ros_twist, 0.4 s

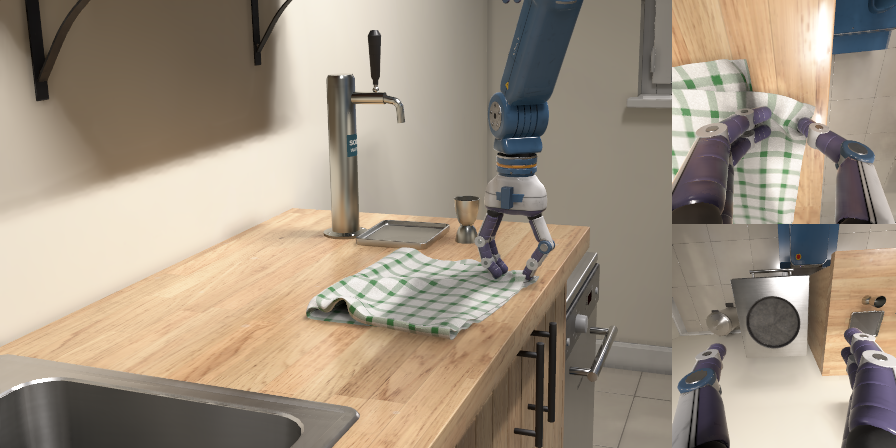R 532 -234 1334, 0 0 -100, 0 100 0, 126, tips 0 -75 146, 12 74 147, -12 74 147. L 402 351 931, 2 0 -100, -99 14 -2, 28, tips 0 23 145, 12 -22 147, -12 -22 147. Camera 76 1709 1340, 40 -88 -23, -91 -41 -4

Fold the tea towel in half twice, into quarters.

right_twist: {linear: {x: 0.000, y: 0.000, z: 0.000}, angular: {x: 0.00, y: 0.00, z: 0.00}}
right_gripper: {position: 0.126}
right_thumb: {thumb_x: 0.000, thumb_y: 0.000, thumb_z: 0.000}
right_index: {index_x: 0.000, index_y: 0.000, index_z: 0.000}
right_middle: {middle_x: 0.000, middle_y: 0.000, middle_z: 0.000}
left_twist: {linear: {x: -0.001, y: 0.005, z: 0.034}, angular: {x: 0.00, y: 0.01, z: 0.28}}
left_gripper: {position: 0.028}
left_thumb: {thumb_x: 0.000, thumb_y: 0.000, thumb_z: 0.000}
left_index: {index_x: 0.000, index_y: 0.000, index_z: 0.000}
left_middle: {middle_x: 0.000, middle_y: 0.000, middle_z: 0.000}
